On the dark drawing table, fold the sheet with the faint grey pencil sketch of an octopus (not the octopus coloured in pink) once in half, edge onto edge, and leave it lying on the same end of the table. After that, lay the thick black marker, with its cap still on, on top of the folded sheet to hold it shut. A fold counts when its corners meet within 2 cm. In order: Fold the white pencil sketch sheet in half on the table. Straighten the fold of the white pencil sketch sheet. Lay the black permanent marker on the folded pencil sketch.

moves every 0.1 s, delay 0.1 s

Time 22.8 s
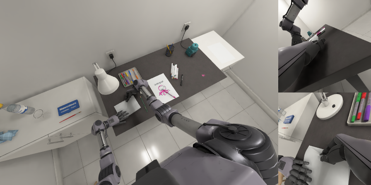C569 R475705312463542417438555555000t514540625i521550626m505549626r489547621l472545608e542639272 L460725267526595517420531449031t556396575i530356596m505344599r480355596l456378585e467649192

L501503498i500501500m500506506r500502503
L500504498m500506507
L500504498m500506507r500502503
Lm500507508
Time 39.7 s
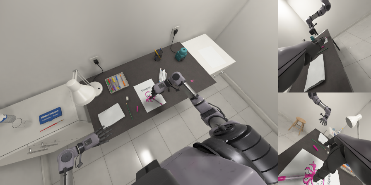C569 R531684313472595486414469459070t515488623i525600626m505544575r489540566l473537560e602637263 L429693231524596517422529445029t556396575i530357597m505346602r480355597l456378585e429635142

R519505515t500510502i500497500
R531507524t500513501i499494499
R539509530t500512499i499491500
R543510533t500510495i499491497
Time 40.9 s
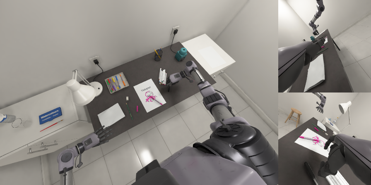C569 R569696342478597491406477476025t515519609i523575610m505544575r489540566l473537560e603626282 L429693231524596517422530445029t556396575i530357597m505346602r480355597l456378585e429635142

R509511507502518492500t499500500i500499500m500499500r500500501l500501500
R509511507501519492500t500502500i500497500m500500499r500500499l500500499
R508511507501518492500t499498500i500501500m500500501r500500501l500500501
R508511507501518492500t500499500
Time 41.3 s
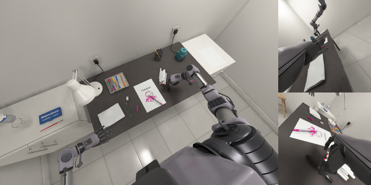C569 R573701345489599497401489502021t516522608i523572609m505543574r489540566l473538559e609626276 L429693231524596517422530445029t556396575i530357597m505346602r480355597l456378585e429635142

R508511507501517492500i500501500l500500501
R507509505501514494500
R505506504502510495500
R502503502501505497500
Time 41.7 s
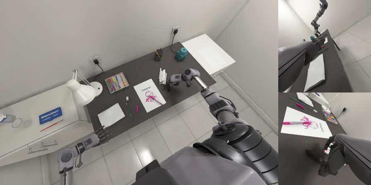C569 R577705348498600499403498524023t515521608i523573609m505544574r489540566l473538560e611627272 L429693231524596517422529445029t556396575i530357597m505346602r480355597l456378585e429635142

hold
R500500501
hold
R500501500
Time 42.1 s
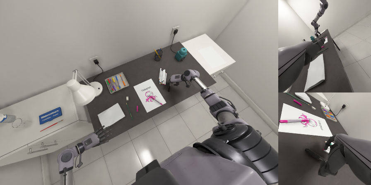C569 R577705349500600500403500526023t515521608i523572609m505544574r489540566l473538560e611628271 L429693231524596517422529445029t556396575i530357597m505346602r480355597l456378585e429635142

R500504501
R499508503t500502500i500499500
R499512506i500498500
R499516507t501505499i500496499m500500497r500500498l500500498
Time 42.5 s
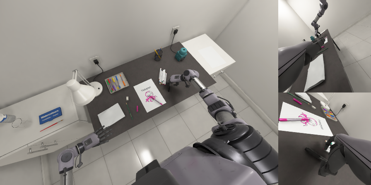C569 R577707349500600500403500526022t515521608i523572609m505544574r489540566l473538560e609629271 L429693231524596517422529445029t556396575i530357597m505346602r480355597l456378585e429635142

R499519506t500500501i500500501m500499500r500500501l500499500
R500518503t500502500i500498500m500500499r500500499l500500499
R500515501t500498501i500501501m500500502r500500501l500500501
R500511500t500499500
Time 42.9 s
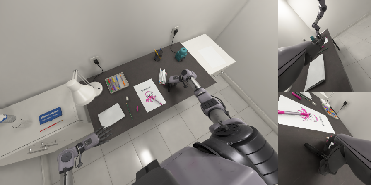C569 R577715351500600500403500526018t516524609i523570610m505543573r489540566l473537559e602632275 L429693231524596517422529445029t556396575i530357597m505346602r480355597l456378585e429635142

R500506500
R500502500
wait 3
R500501500i500499500
Rt500502500i500498500
Rt500505500i500495500
hold
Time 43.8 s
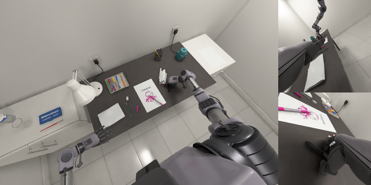C569 R576717352500600500403500526019t516523609i523570610m505543575r489540566l473538560e599633276 L429693231524596517422529445029t556396575i530357597m505346602r480355597l456378585e429635142

Ri500495500
R500501500501501500500i500495500
Rt500501500i500495500
R500501499500500500500t500502500i500495500
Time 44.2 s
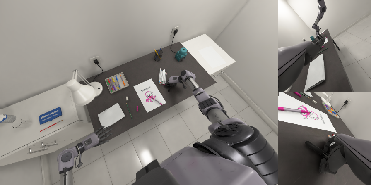C569 R576717352500600500404500526011t516527608i522564609m505543575r489540566l473538560e599633276 L429693232524596517422529445029t556396575i530357597m505346602r480355597l456378585e429635142

Rt500503500i500495500
Rt500503500i500495500
R500501500t500504500i500495500
Rt500499500i500500501
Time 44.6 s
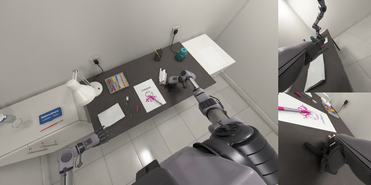C569 R576717351500600500404500526006t516530608i522558609m505543575r489540566l473538560e599633276 L429693232524596517422529445029t556396575i530357597m505346602r480355597l456378585e429635142

Rt500502499i500499499m500500499r500500499l500500499
Rt501504498i500497497m500500497r500500497l500500497
hold
Rt501505499i500495498m500500497r500500497
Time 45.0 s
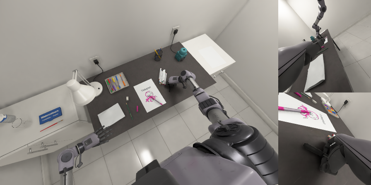C569 R577717352500600500404500526005t516531608i522557609m505543573r489540565l473538558e599633276 L429693231524596517422529445029t556396575i530357597m505346602r480355597l456378585e429635142

Rm500500497r500500497l500500498
Rm500500497l500500498
Rm500500497r500500497l500500498
Rm500500497r500501497l500500498
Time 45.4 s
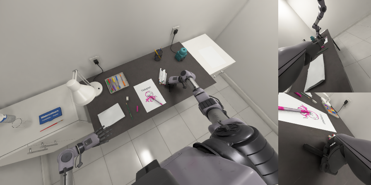C569 R576717352500600500404500526004t516531608i522556609m505544569r489540561l473538555e599633276 L429693231524596517422529445029t556396575i530357597m505346602r480355597l456378585e429635142

hold
R500497500m500500497r500501497l500501498
R500493500
R500487500m500500497r500501498l500501498
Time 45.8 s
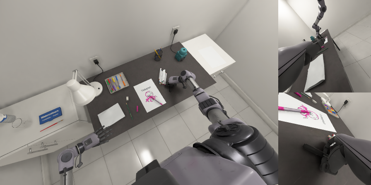C569 R576717352500600500404500526004t516531608i522556609m505544566r488541558l473538553e600633276 L429693231524596517422529445029t556396575i530357597m505346602r480355597l456378585e429635142

R500483500
R500477500
R500471500m500501499r500501500l500501499
R500468500
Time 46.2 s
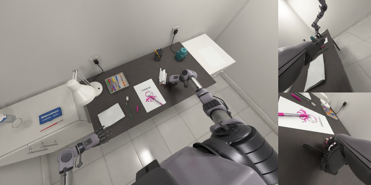C569 R576710351500600500404500527004t516531608i522556609m505544563r488542556l473539552e605630274 L429693231524596517422530445029t556396575i530357597m505346602r480355597l456378585e429635142

R500470500
R500482500
hold
hold
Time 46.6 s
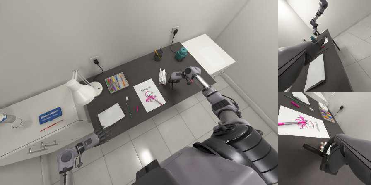C569 R577699352500600501404500526004t516531608i522556609m505545563r488543556l472540551e613625272 L429693232525596517422530445029t556396575i530357597m505346602r480355597l456378585e429635142

hold
B500501500
B500505500
B501513500
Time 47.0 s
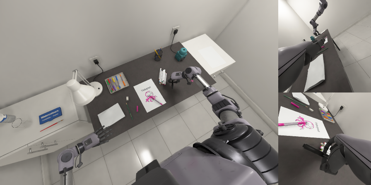C569 R576699351500600500404500527004t516531608i522556609m505545563r488543556l472540551e613625272 L429693231524596517422530445029t556396575i530357597m505346602r480355597l456378585e429635142

B501523500
B502532500
B502541500
B502549500
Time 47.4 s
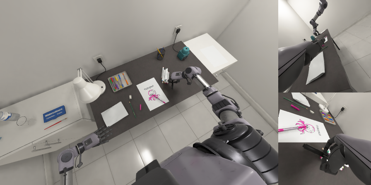C569 R578698349500600500403500526004t516531608i522556609m505545563r488543556l472540551e617625271 L431693229524596517422529445029t556396575i530357597m505346602r480355597l456378585e433635140

B503555500
B503562500
B503565500
B503568500
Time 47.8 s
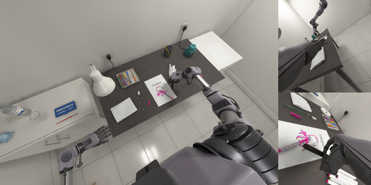C569 R575704352500600500403500526004t516531608i522556609m505545563r488543556l472540551e616630274 L430698230524596517422529445029t556396575i530357597m505346602r480355597l456378585e433641142

B504571500
B504571500
B504572500
B503571500
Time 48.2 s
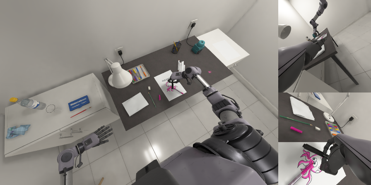C568 R572698352500600500403500526004t516531608i522556609m505545563r488543556l472540551e613624274 L425692232524596517422529445029t556396575i530357597m505346602r480355597l456378585e429635143

B503567500
B503563499
B503558499
B503551500
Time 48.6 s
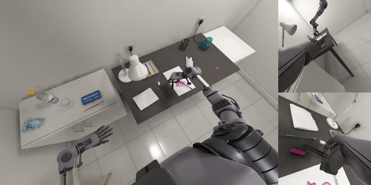C568 R577698352500600500403500525004t516531608i522556609m505545563r488543556l472540551e617624275 L431692230524596517422530444029t556396575i530357597m505346602r480355597l456378585e435635142

B502543500
B502534500
B501527500
B501517500
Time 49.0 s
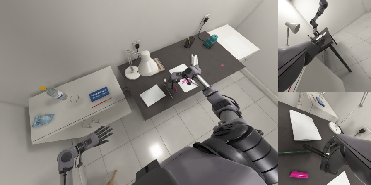C569 R576699356500600500403500526004t516531608i522556609m505545563r488543556l472540551e615626277 L430694234524596517422530445029t556396575i530357597m505346602r480355597l456378585e431636145

B500508500
hold
hold
hold
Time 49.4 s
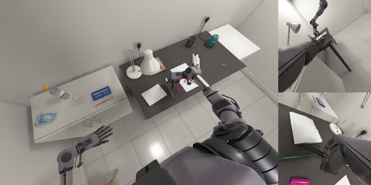C569 R576695356500600500404500527004t516531608i522556609m505545563r488543556l472540551e613622277 L429690236525596517421530446029t556396575i530357597m505346602r480355597l456378585e428632146

hold
hold
hold
R494500498500504500500
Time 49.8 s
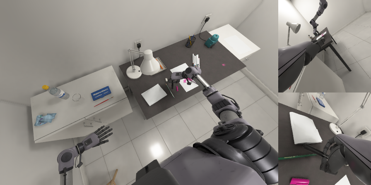C569 R576695356500600500404500527004t516531608i522556609m505545563r488543556l472540551e613622277 L429690236524596517421529446029t556396575i530357597m505346602r480355597l456378585e428632146

R487500496500508500500
R479500492500512500500
R474500490500515500500
R471500490500517500500
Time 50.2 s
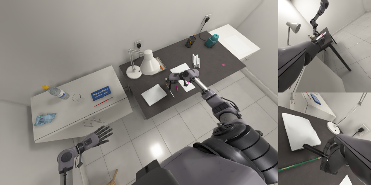C569 R570695354500600500408500539004t516531608i522556609m505545563r488543556l472540551e613623273 L429690236524596516421529446029t556396575i530357597m505346602r480355597l456378585e428632146

R471500490500518500500
R471500490500518500500
R470500490500518500500
R470500490501518500500
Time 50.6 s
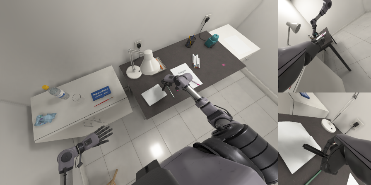C569 R558695350500600500421500561004t516531608i522556609m505545563r488543556l472540551e609631264 L429690236524596516421529446029t556396575i530357597m505346602r480355597l456378585e428632146

R471499491501517500500
R471500490500518500500
R470501490500518500500
R468504490500517500500
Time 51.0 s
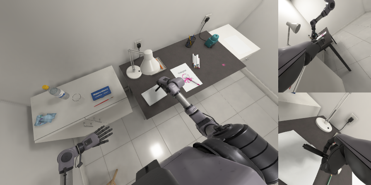C569 R546695346500600500439500580004t516531608i522556609m505545563r488543556l472540551e595641254 L429690236524596516421529446029t556396575i530357597m505346602r480355597l456378585e428632146

R467510489500516500500
R471524490500511499500
R475534491500506499500
R485532495
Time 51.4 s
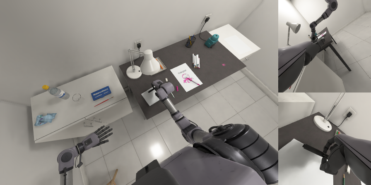C569 R533702342500600500456500590004t516531608i522556609m505545563r488543556l472540551e575648246 L429690236524596516421529446029t556396575i530357597m505346602r480355597l456378585e428632146

R494524498
R500516500
R501513500
R500510500
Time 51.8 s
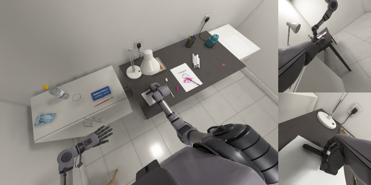C569 R530711341500600500457500590004t516531608i522556609m505545563r488543556l472540551e568649244 L429690236524596517421529446029t556396575i530357597m505346602r480355597l456378585e428632146

R500507500
hold
hold
hold
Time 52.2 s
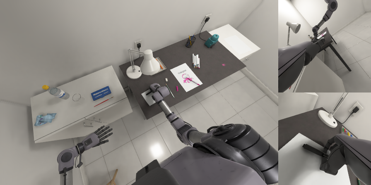C569 R530714341500600500457500590004t516531608i522556609m505545563r488543556l472540551e568649245 L429690236524596517421529446029t556396575i530357597m505346602r480355597l456378585e428632146

hold
hold
R501500500
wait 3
Rm500500501l500500501
R499499500501500500500t500504499i500499499m500499505r500498504l500499504
Rt500499500i501506500m500501507r500497507l501497506
R500498500t500501501i500504501m500499509r500499506l501497506
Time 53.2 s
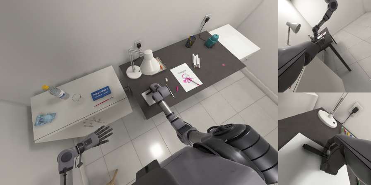C569 R530713341500600501457500590004t515532608i522557609m505544566r488542558l473539553e568649244 L429690236524596517421529446029t556396575i530357597m505346602r480355597l456378585e428632146

R500498500t500497501i500507501m500500507r500499506l500499505
R500498500t500499500i500503500r500500504
R500498500t500496500i500505500m500500502
R500495500t500499500i500500499
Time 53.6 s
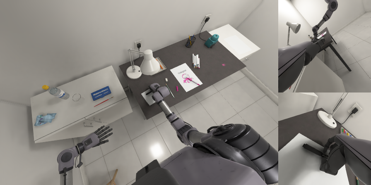C569 R530713341500600501457500590009t515530608i522563610m505544574r489540565l473537559e568649244 L429690236524596517421529446029t556396575i530357597m505346602r480355597l456378585e428632146

R500486500t500496500i500503500
R502477501t500499500i500501500
R513468503t500496500i500505500
R526464505t500499500i500501500
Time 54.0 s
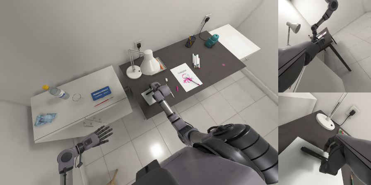C569 R531706341500600501457499590013t515527608i523566609m505544574r489540566l473537559e569649244 L429690236524596517421529446029t556396575i530357597m505346602r480355597l456378585e428632146

R540469508t500495500i500504500
R549478509t500498500i500501500
R553482510t500495500i500505500
R553483510t500499500i500501500
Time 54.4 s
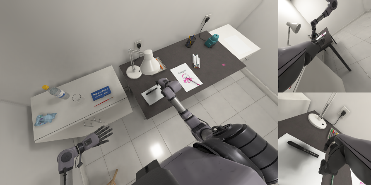C569 R548694344500600501457499590018t515523608i523569609m505544574r489540566l473537559e588645247 L429690236525596517422530446029t556396575i530357597m505346602r480355597l456378585e428632146

R553483510t500496500i500504500
R552483510t500498500i500501500
R543486508t500495500i500505500
R531490506t500494501i500506501
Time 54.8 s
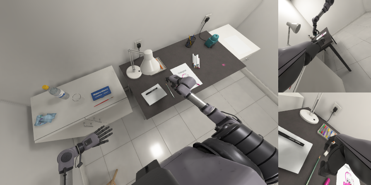C569 R570687348500600501457500590023t515520608i523573609m505544574r489540566l473537559e616628254 L429690236525595517422530446029t556396575i530357597m505346602r480355597l456378585e428632146

R515495503
Ri500503501
hold
hold
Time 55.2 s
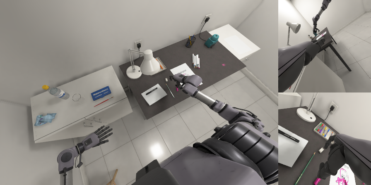C569 R575685349500600501457500590031t515515609i524578611m505544574r489540566l473537559e626617258 L429690236524596517421530446029t556396575i530357597m505346602r480355597l456378585e428632146

hold
hold
hold
hold
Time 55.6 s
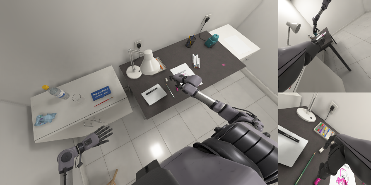C569 R575685349500600501457500590032t515515609i524578611m505544574r489540566l473537559e626617258 L429690236524596517421529446029t556396575i530357597m505346602r480355597l456378585e428632146

hold
hold
hold
hold
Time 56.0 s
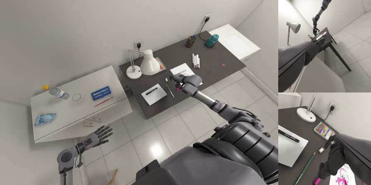C569 R575685349500600501457500590032t515515609i524578611m505544574r489540566l473537559e626617258 L429690236524596517421529446029t556396575i530357597m505346602r480355597l456378585e428632146

done
